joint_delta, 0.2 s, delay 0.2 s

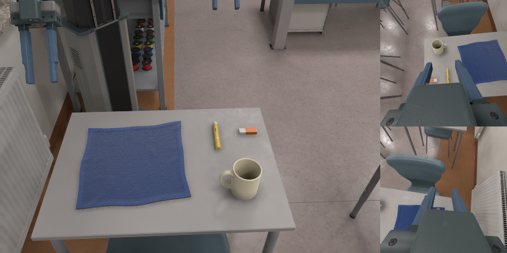R joints 37 32 18 -3 -48 4, 529 -546 1197, 50 -43 -75, -65 -76 0, 32. L joints -15 2 28 25 -54 -38, 584 -53 1202, 49 -48 -73, -70 -71 0, 46. Torso joints 887. Camera 1097 -739 1565, -50 53 -69, 73 68 0

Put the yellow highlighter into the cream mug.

R501500500504498494497 L498500500496502504499
